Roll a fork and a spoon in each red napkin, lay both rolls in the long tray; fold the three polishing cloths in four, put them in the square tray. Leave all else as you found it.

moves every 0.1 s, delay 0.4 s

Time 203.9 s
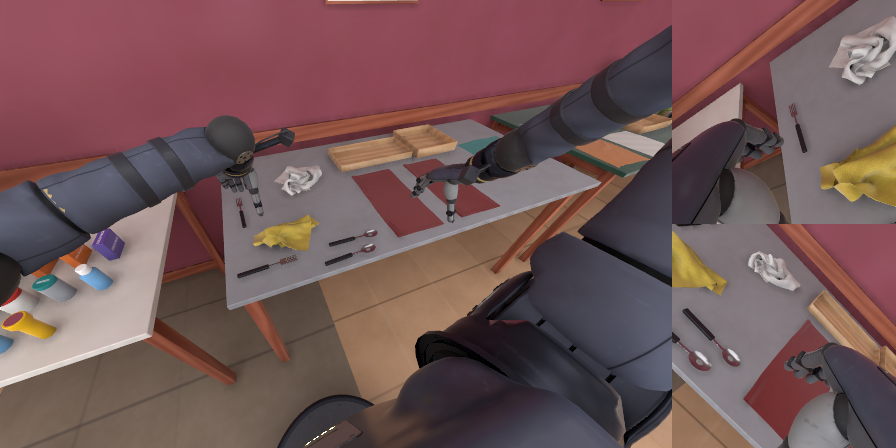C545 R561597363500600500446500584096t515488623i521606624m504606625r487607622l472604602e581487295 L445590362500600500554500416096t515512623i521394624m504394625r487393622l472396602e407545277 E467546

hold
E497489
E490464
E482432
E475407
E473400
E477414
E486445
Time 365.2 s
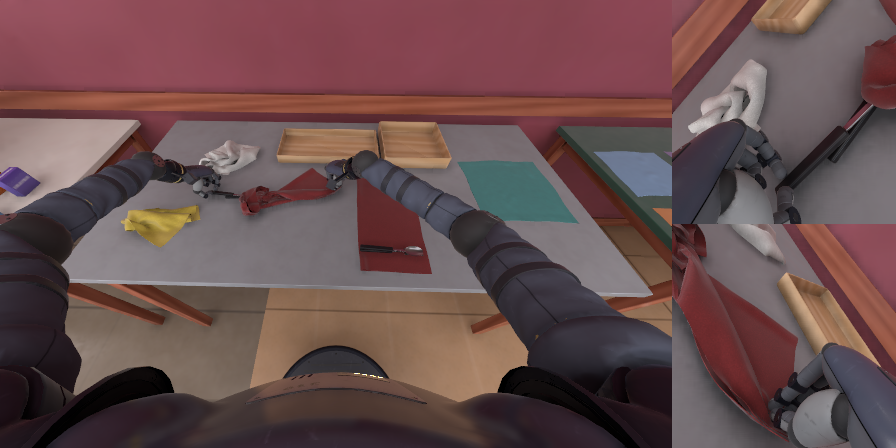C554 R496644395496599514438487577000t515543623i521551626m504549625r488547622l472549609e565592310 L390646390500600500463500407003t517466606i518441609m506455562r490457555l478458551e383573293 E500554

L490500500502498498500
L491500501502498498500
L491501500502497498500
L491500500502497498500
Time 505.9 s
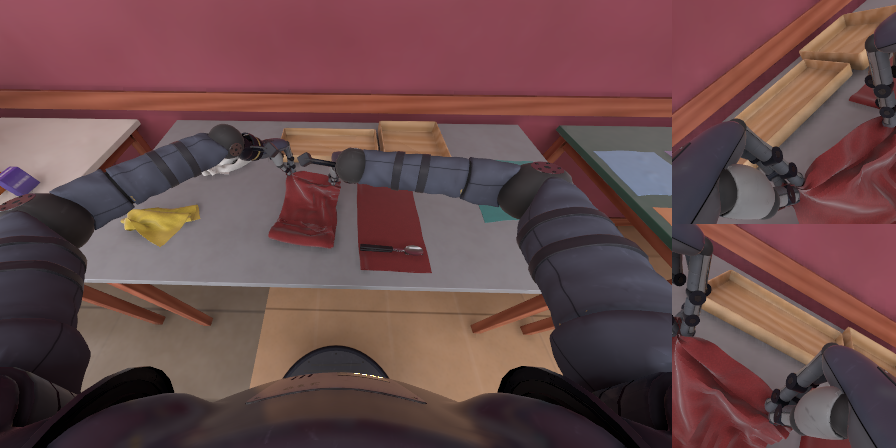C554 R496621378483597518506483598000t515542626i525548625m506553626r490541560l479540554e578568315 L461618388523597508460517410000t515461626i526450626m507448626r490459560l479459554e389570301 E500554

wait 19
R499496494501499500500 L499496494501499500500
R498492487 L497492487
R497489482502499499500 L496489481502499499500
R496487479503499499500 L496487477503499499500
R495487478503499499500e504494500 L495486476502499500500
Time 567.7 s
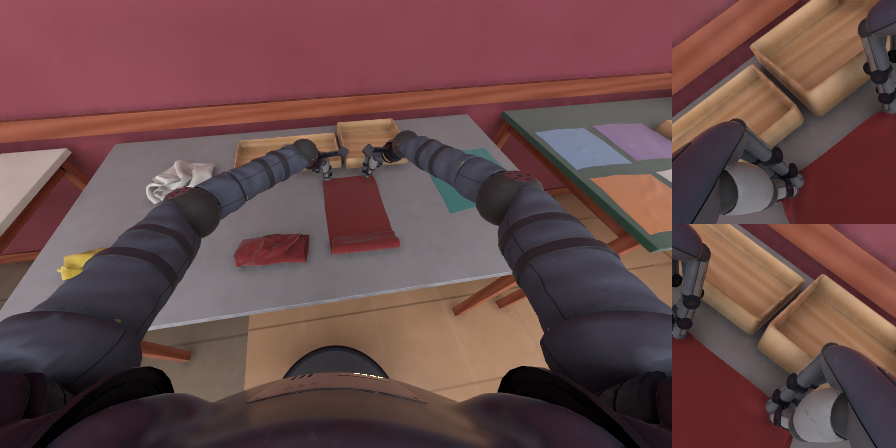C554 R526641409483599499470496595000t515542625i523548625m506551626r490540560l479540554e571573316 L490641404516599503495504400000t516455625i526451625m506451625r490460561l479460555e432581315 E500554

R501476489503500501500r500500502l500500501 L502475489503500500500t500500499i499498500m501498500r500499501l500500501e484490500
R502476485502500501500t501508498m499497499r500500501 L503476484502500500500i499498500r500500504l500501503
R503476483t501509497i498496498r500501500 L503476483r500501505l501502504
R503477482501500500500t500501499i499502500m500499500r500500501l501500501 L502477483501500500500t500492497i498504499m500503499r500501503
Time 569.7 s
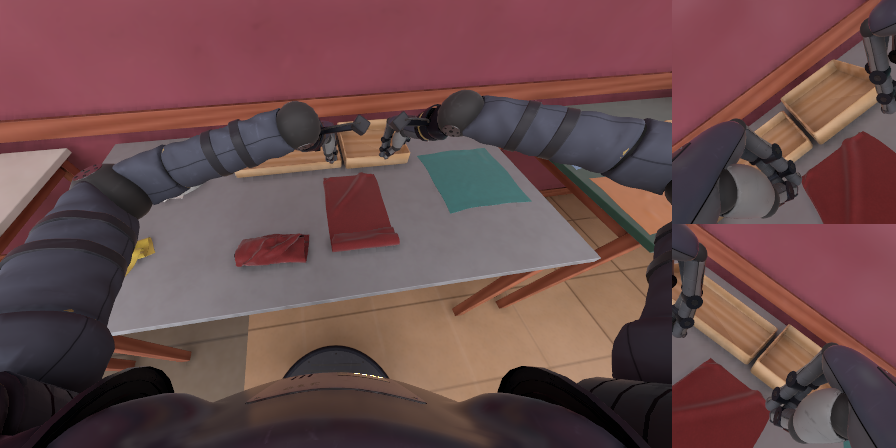C554 R531594375481597512470482594000t515543624i524550626m506550625r490541560l479540554e611546297 L494594370515597517496518402000t516455624i524449625m506451624r490457557l478458551e409567314 E500554

R504493473497500500500 L505492473497501500500
R504493477 L504494477
R502495484498500499500 L502496484498500500500
R500498491 L501498491
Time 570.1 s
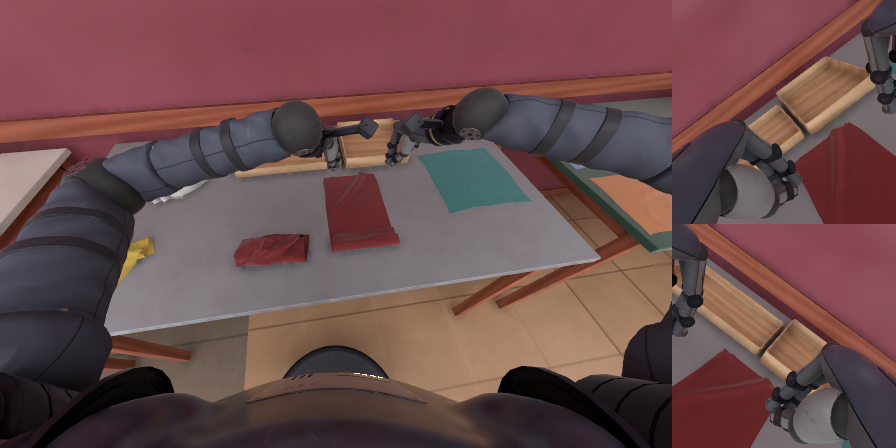C554 R533590363482598508470486594000t515543624i524550626m506550625r490541561l478540556e616543291 L496590358516598513496514401000t516455624i524449625m506451624r490458556l478458551e409564314 E500554

R500499497 L500499497
hold
hold
hold
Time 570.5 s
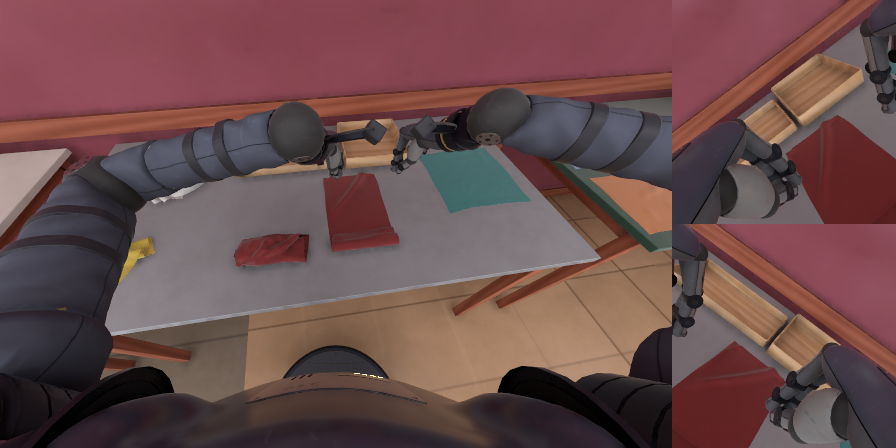C554 R534588354482598506470489595000t515543624i524550626m506550625r490541561l478540556e620542287 L497588349516598510496511401000t516455624i524449625m506451624r490458556l478458551e409564314 E500554

hold
hold
hold
hold
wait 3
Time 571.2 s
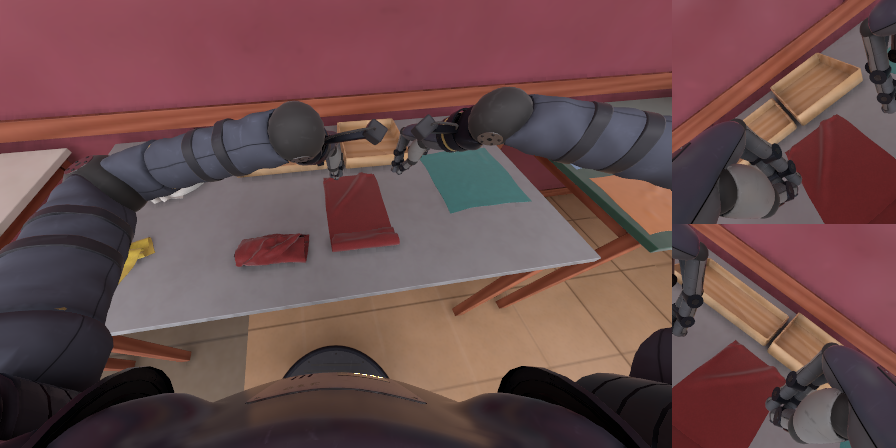C554 R534588353482598505470490595000t515543624i524550626m506550625r490541561l478540556e620542286 L497588348516598510496511401000t516455624i524449625m506451624r490458556l478458551e410563314 E500554

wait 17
R499506508500499500500t500503498i499500499m500500499 L499506508t500495498i499503499m500500499r500500501
R497514517500499499500t500490501i501511501m501512501r500500502l501500502 L498514517500501501500t500510501i501490502m500488502r500501502l501501503
R496521525500499499500t500476501i502526502m501521501r500500503l501499503e488503515 L497520525499502501500t499525501i501477501m501479501r500502507l501503505e499505498
R496524530500498499500t500472500i501525500m500523500r500501503 L496524530499502501500t499529501i500475500m500476501r500501505l500501504e499506498
R496524531500498498500i499518498m500519499r500500502l500500502 L496525532500502501500t500522500i499481499m500480500l500501503e502508499
R496525530500498498500i498508498r500500502 L497525531500501501500t500511499i499491499r500500502
R496525531500498498500m500505500r500499501l500500501 L497524531500501501500r500500502l500500502
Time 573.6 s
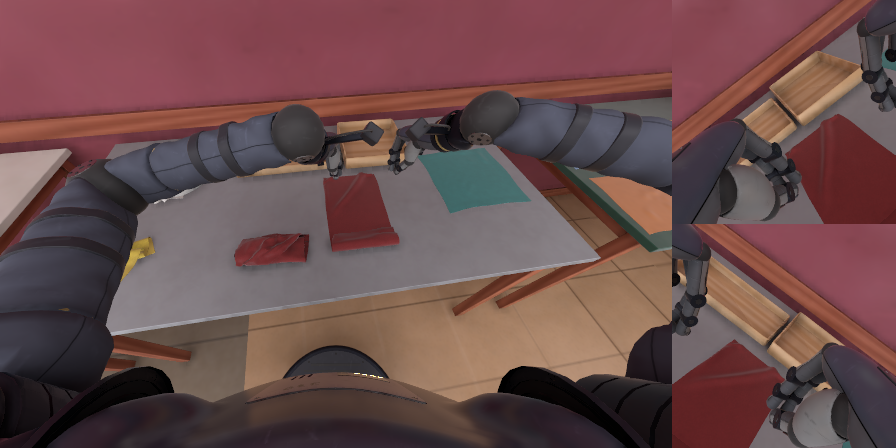C554 R533592358483598505469490595004t515538625i524556626m506557626r490541563l479540557e618543289 L497592354515598509494510401001t516460624i525443626m506444625r490458558l478459553e409565314 E500554

R496525531 L496525531500502502500r500500502l501500502
R496525531500499499500 L496526531500502502500r500500502
R496525531501498498500 L496525532500502501500l501500501
R496524531501498498500 L497524532500502501500l500500501
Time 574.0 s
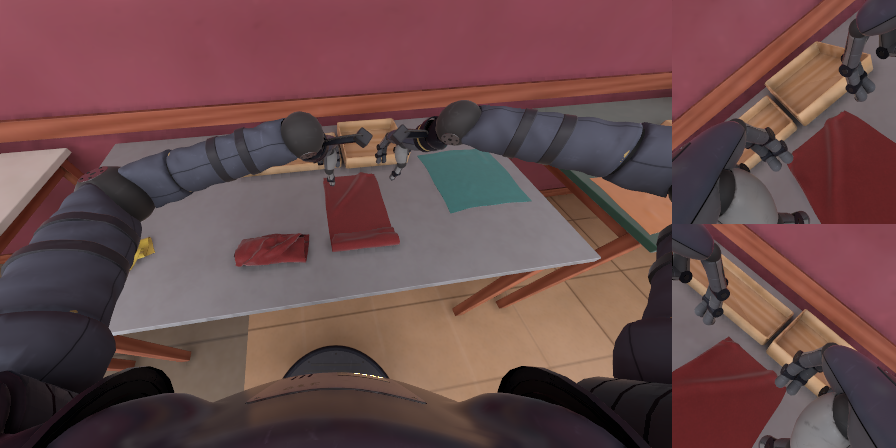C554 R532603372486599504466492594050t515514624i524579625m507580625r490541566l479539559e611546297 L495603367513599508492509401051t515486625i524420626m506420626r490459563l478461557e410568314 E500554

R496525531e474512517 L497525531500501501500e515504504
R496526530500499498500 L497526530500502502500
R497527529501498497500 L497527529500503502500
R497529527501497497500 L498529527500503502500
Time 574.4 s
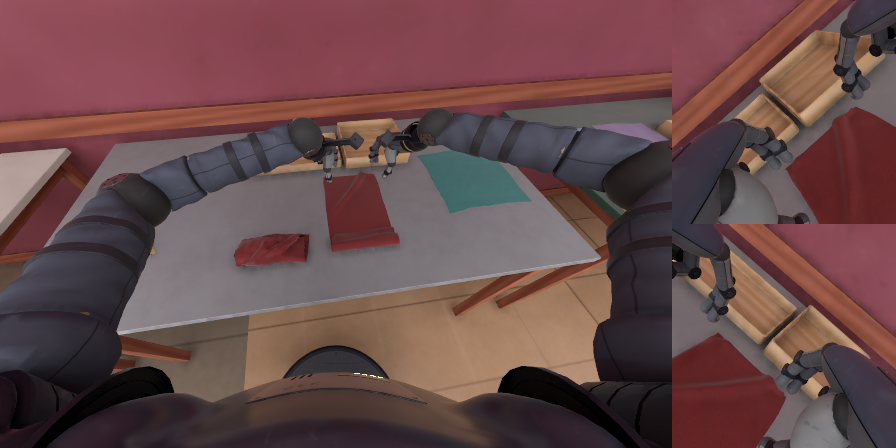C554 R530614386488599503463493593052t515513624i524580625m506580625r490540566l479539560e602551305 L494614382511599506488507401052t515487624i524420626m506419626r490459565l479461559e414572314 E500554

R497529525501497498500 L499529525500502502500
R498522519501498498500 L499522519500502502500
R499514512 L500514512
R499506506501499499500 L500506506
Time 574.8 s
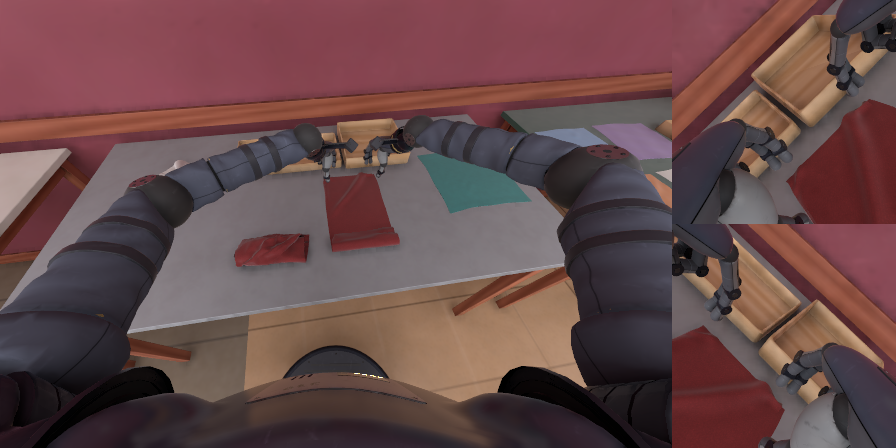C554 R529626399491600502460494591052t515513624i524580625m506580625r490540566l479539560e590558312 L492626395508600505485506401052t515487624i524420626m506419626r490459566l479461560e422575316 E500554

hold
R500500500500500500500
hold
hold
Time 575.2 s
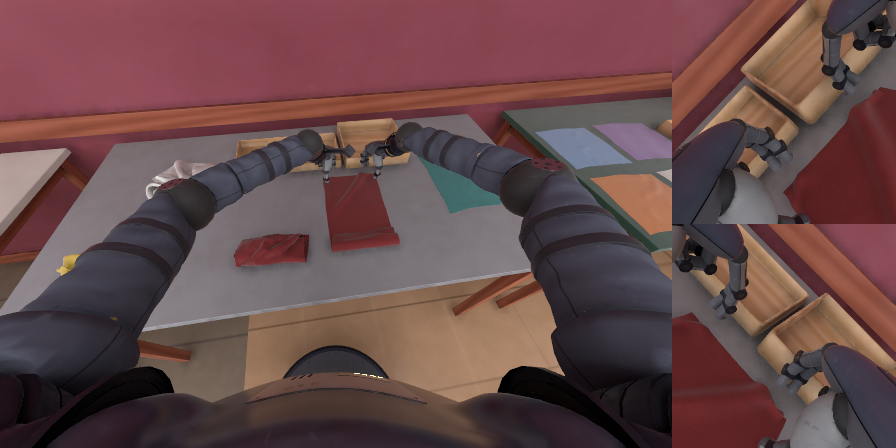C554 R528635407494600502457495590052t515513624i524580625m506580625r490540566l479539560e578567315 L492635402506600504482505402052t515487624i524420626m506419626r490459566l479461560e431577316 E500554

hold
hold
R500499500
hold
R500499500
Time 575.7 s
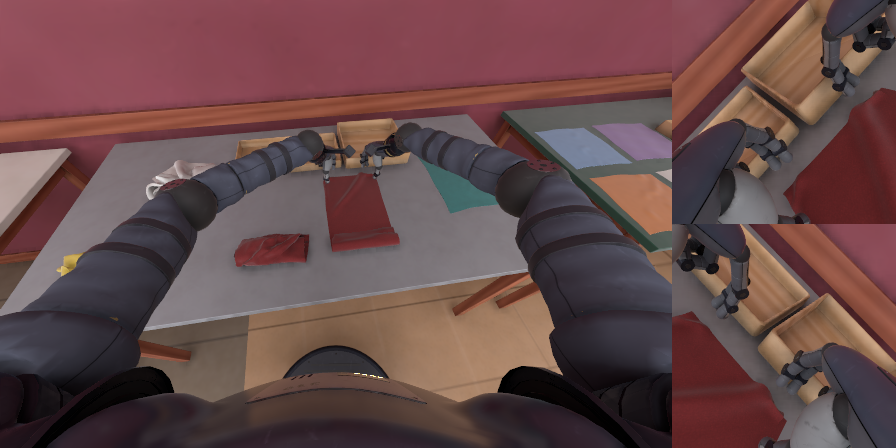C554 R528635407494600503457495590052t515513624i524580625m506580625r490540566l479539560e577568316 L492635403506600504482505402052t515487624i524420626m506419626r490459566l479461560e431578316 E500554

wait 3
R500503500 L500503500
R500507500 L500507500
R500510500 L500510499
R500512500 L500512500
R500513500 L500512500
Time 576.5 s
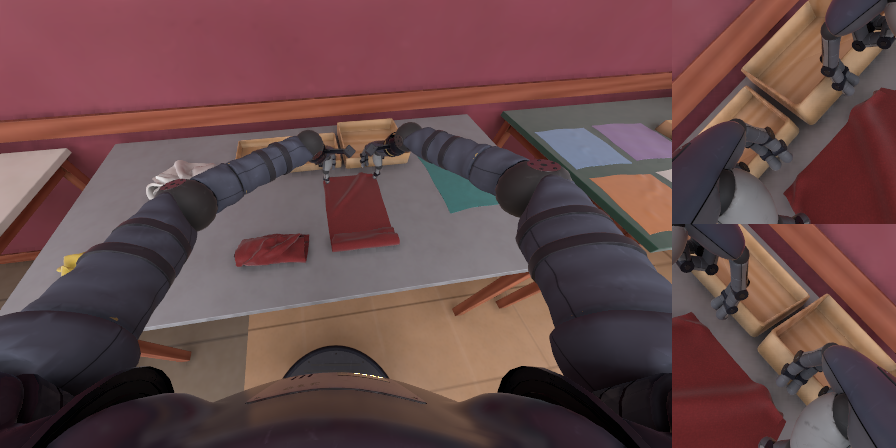C554 R528635407494600503457495590052t515513624i524580625m506580625r490540566l479539560e577567316 L492635403506600504482505402052t515487624i524420626m506419626r490459566l479461560e431578316 E500554

R500512500 L500512500
R500509500 L500510500
R500506499 L501506499
R500502500
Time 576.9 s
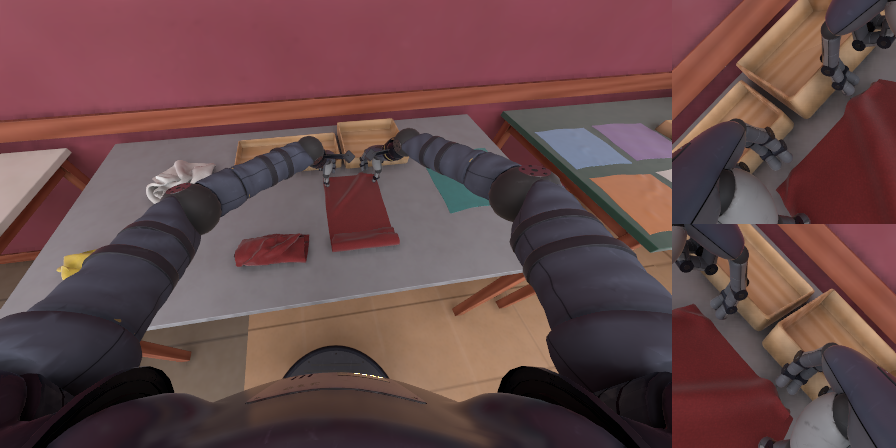C554 R528640407494600502457495590052t515513624i524580625m506580625r490540566l479539560e575570316 L492640403506600504482505402052t515487624i524420626m506419626r490459566l479461560e432580316 E500554

L500502500
hold
hold
R501502498t501505501i500496501m500496500 L499502498t501496501i500504500m500505500
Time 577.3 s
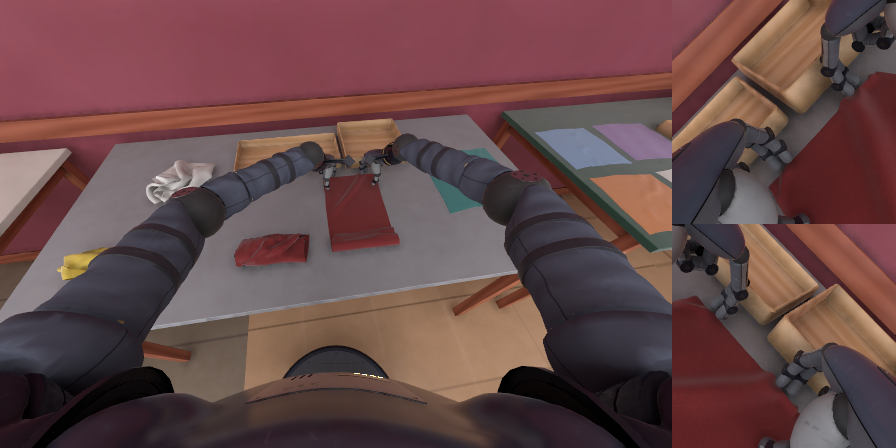C554 R528643407494600503457495590051t515514624i524580625m506580625r490540566l479539560e574573316 L492643403506600504482505402052t515487624i524420626m506419626r490459566l479461560e434581316 E500554

R502502497t501506500i500495500m500495500 L499502496t501495500i500505500
R502502496i500495500m500495500 L499502496499500500500t501495500i500505500m500506500
R501502496499500500500t500504500i500494500m500495500 L500502496t500496500i500506500m500506500
R502502497t500503500m500495500 L500502496t500497500i500506500m500506500
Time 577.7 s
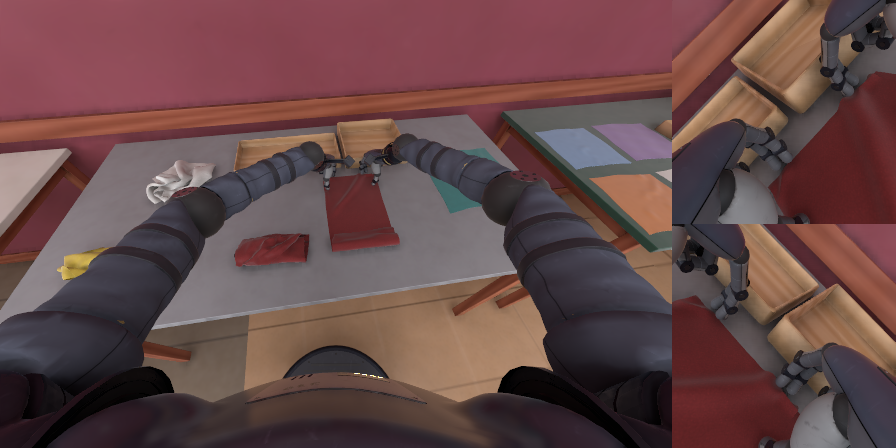C554 R528643407494600502457495590051t514514624i524580625m506580625r490540566l479539560e573573316 L492643403506600504482505402052t514487624i524420626m506420626r490459566l479461560e434581316 E500554

R502501496t500503500i500495500m500495500 L499502496t500497500i500506500m500506500
R502501496t500503500i500494500m500495500e505495500 L499502495499500500500t501497500i500506500m500506500e496498501
R502501496499500500500t500503501i500494500m500495500 L499502496t500497501i500506500m500506500
Ri500494500m500495500 Lt500498501i500506500m500506500
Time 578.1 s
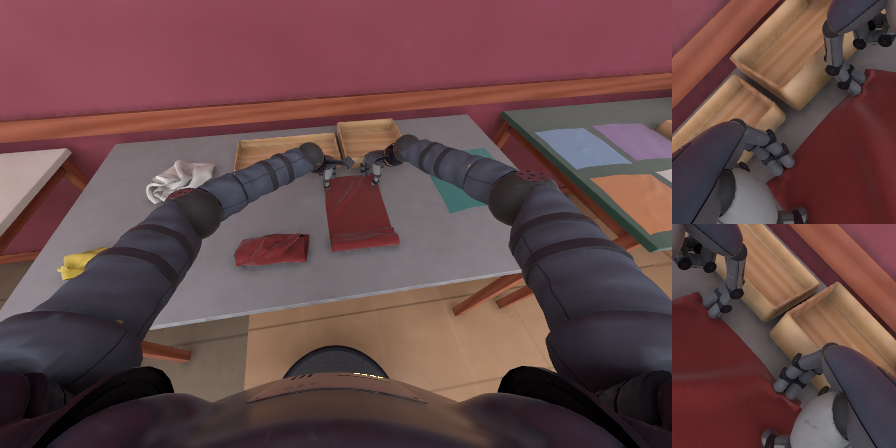C554 R529643405494600502457496590037t515521624i524573626m506573625r490540566l479539560e576572315 L492643401506600503482504402037t515480624i524427626m506428626r490459566l479461560e432582315 E500554

Rt500503501i500494500m500495500 Lt500497500i500506499m500506499
Rt500504500i500494500m500495500 L500502499t500495500i500506500m500506500
Rt500505500i500494500m500495500 Lt500495500i500505500m500506500
Rt500506500i500494500m500495500 Lt500495500i500505500m500505500
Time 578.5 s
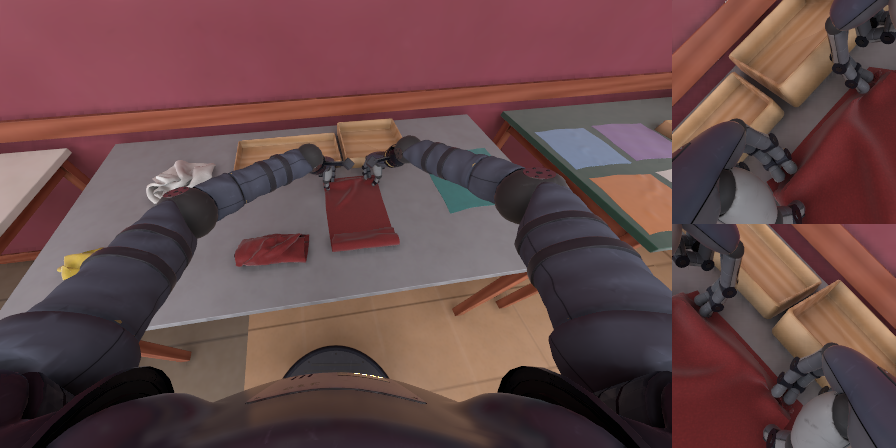C554 R529643404494600501457497590025t515526624i524566626m506567625r490540566l479539560e578571315 L491643399506600503482504402024t515475624i524435626m506435626r490459566l479461560e430581315 E500554

Rt500506500i500494500m500495500 Lt500495500i500506500m500506500
Rt500506500i500493500m500495500 Lt500494500i500506500m500506500
Rt500506499i500493499m500494499 Lt500494500i500506500m500506500
Rt500506500i500492498m500494500 Lt500494500i500506499m500506500
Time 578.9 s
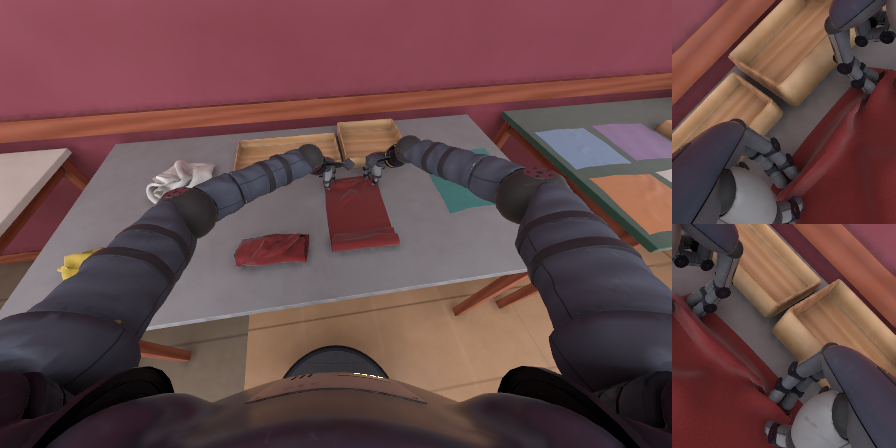C554 R530643404494600501457497590014t515530625i524558626m506561625r490540566l479539560e578570315 L491643399506600503482504402012t515470625i524442626m506443626r490459566l479461560e430581315 E500554

R500499500501500500500t500506500m500495500 L499500500t500493499i499506498m500505499
R500496500t500506500m500495500 L499497500501500500500t500495499i499503499m500502499
R500491500501500500500t500509499m500494499 L499492500t500491497i498504498m499505497
R500486499502500500500t500507498i498497499m500497499 L500487499502500501500t501487496i498506498m499507496r500500497l500500497
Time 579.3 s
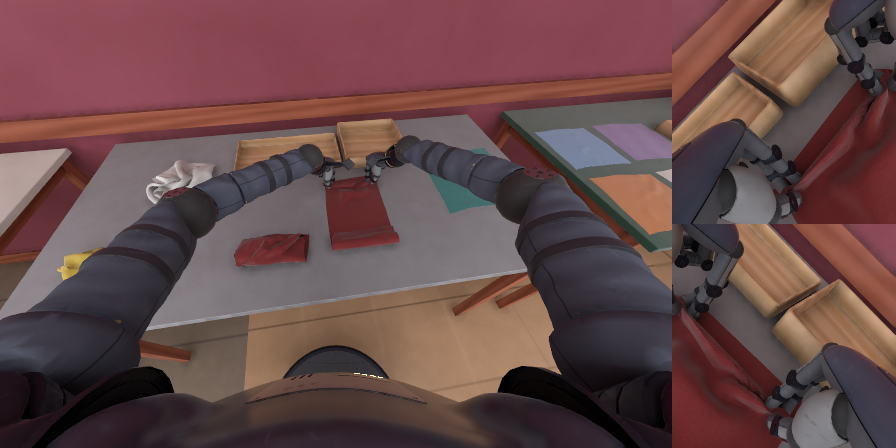C554 R529643404494600501457497590001t515536625i524551626m506554625r490540566l479539560e578571315 L492643399506600503482504402001t515465625i525448626m507449626r490459566l479461560e430581315 E500554

R500485498503500501500t501512496i498495498m499495497r500500499l500500499 L500484499503500501500t501486495m499508496l501500497
R500485499t501516494i497493497m499493495r500500497l501500497 L500485498502500500500r500500497
R499487499502500500500m499493496 L500487499502500500500r500500497l501499497
R500491499r500500497l501500497 L500491500
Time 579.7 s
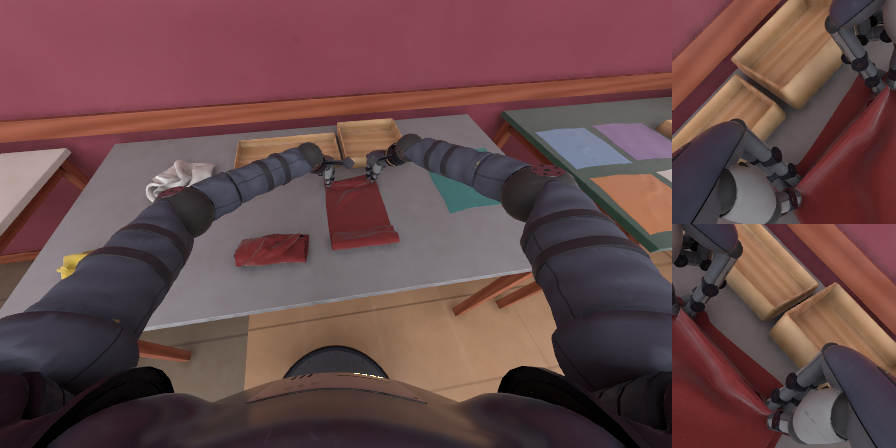C554 R530641403494600502457495590000t515538626i525549625m507551627r490540566l479539560e580569314 L491641398506600504482505402000t515464625i524451625m507449626r490459565l479461559e429581315 E500554

R500495500r500500497l500500497 L500495500r500500497l500500498
Lr500500497l500500498
Rr500500497l500500498 Ll500500498
Rl500501498 Lr500499498l500499498
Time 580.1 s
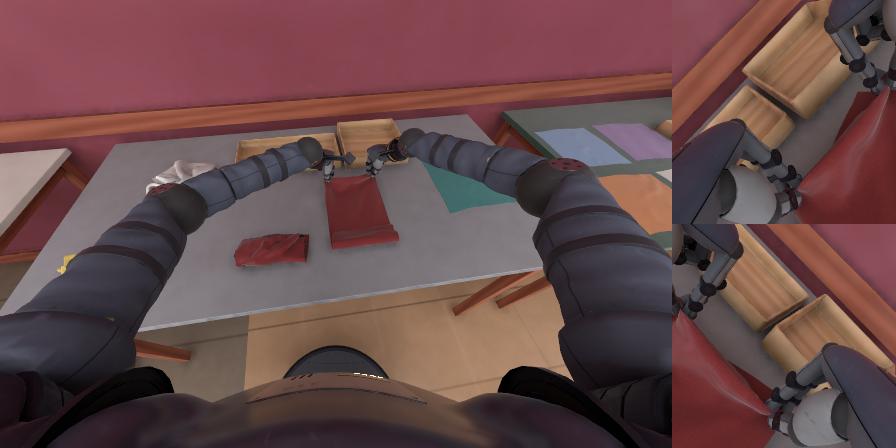C554 R529635403494600506457492590000t514538625i524549625m507551626r490540563l479539557e583565314 L491635398505600508482508402000t515465625i524452625m507450626r490459561l479460555e426579315 E500554

Rr500501497
Rl500501498 Lr499499498l500499499
Rr499501498 Lr499499499l500499499
R500501499r499501499l500501499
Lr500499499
